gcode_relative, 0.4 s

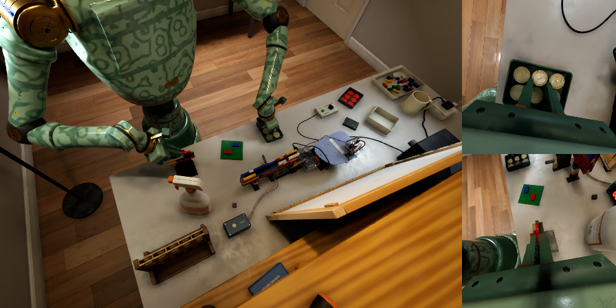R 313 -133 144, 23 56 -80, 92 -40 -1, 5. L 439 277 22, 13 30 -94, 92 -39 0, 23. Base. Camera 712 -316 855, -32 38 -87, 72 70 5

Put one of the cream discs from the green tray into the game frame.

T1 G91 G1 X0.3 Y0.0 Z10.9 A0.0 B0.0 C0.0 S0.0
T2 G91 G1 X0.3 Y0.0 Z-0.4 A0.0 B0.1 C0.0 S27.9
